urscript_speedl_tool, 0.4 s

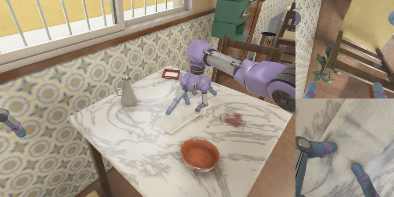R 203 557 717, 1 100 -1, -50 1 87, 47, tips 0 -33 179, 146 0 157, 0 33 179, -144 0 159. L -441 329 301, -8 100 0, 94 7 35, 195, tips 0 110 179, 110 0 179, 0 -110 179, -110 0 179. Camera 1326, -2 58 81, 100 3 0

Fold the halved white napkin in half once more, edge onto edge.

speedl(in_tool([0.000, -0.011, 0.001, 0.00, 0.00, -0.06]), a=5) # right
rq_move(164) # right
set_thumb([0.000, -0.030, 0.000]) # right
set_index([0.000, 0.000, 0.000]) # right
set_middle([0.000, 0.030, -0.001]) # right
set_ring([0.000, 0.000, 0.000]) # right
speedl(in_tool([0.000, 0.000, 0.000, 0.00, 0.00, 0.00]), a=5) # left
rq_move(0) # left
set_thumb([0.000, 0.000, 0.000]) # left
set_index([0.000, 0.000, 0.000]) # left
set_middle([0.000, 0.000, 0.000]) # left
set_ring([0.000, 0.000, 0.000]) # left
